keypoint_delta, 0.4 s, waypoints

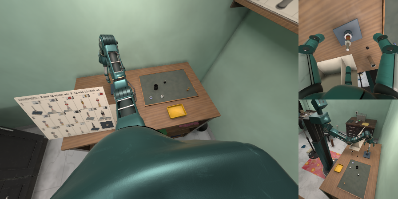R -251 494 515, -1 100 0, 79 1 -62, 137, tips 0 -75 153, 67 39 153, -68 39 153. Base. Camera 1493, 0 86 52, 100 0 0

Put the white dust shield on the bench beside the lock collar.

R499542500526500483478500517t500509500i484491500m516490500 B500500499
